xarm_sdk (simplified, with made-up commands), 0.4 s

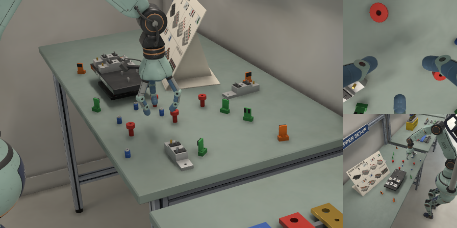R 469 -67 86, 0 0 -100, 92 39 0, 65, tips 0 -41 147, 35 20 147, -35 20 147. Base. Camera 21 -1386 724, 31 85 -43, 93 -37 -6
arm.set_servo_cartesian([468.6, -66.5, 86.2, -179.8, 0.2, 113.1])
arm.set_gripper_position(389)
arm.move_thumb(0.0, -40.7, 146.5)
arm.move_index(35.4, 20.2, 146.7)
arm.move_middle(-34.8, 19.9, 147.0)
base.move(0.0, 0.0, 0.0)

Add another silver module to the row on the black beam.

arm.set_servo_cartesian([470.2, -170.3, 75.5, -180.0, 0.2, 96.5])
arm.set_gripper_position(393)
arm.move_thumb(0.0, -41.3, 146.5)
arm.move_index(35.2, 21.0, 146.7)
arm.move_middle(-35.0, 20.0, 147.0)
